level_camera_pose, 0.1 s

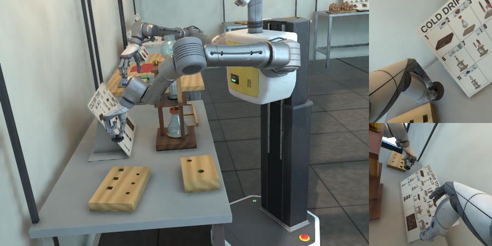R -300 411 1871, 0 100 0, -64 0 -77, 89, tips 10 -1 133, 26 104 135, 7 104 135, -11 44 71. L -332 579 1455, 0 100 0, 100 0 -1, 4, tips 16 -36 135, 17 -63 136, 7 -48 71, -11 -45 63. Base. Camera 727, -3 35 94, 100 7 0
R425603718500600500436500423089t500500500i500500500m500500500r500500500 L417645614500600500600500499004t500500500i500500500m500500500r500500500 B500500500

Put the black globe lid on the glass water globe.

L421631619500600500600500496000t501489497i502511497m500500499r500501500
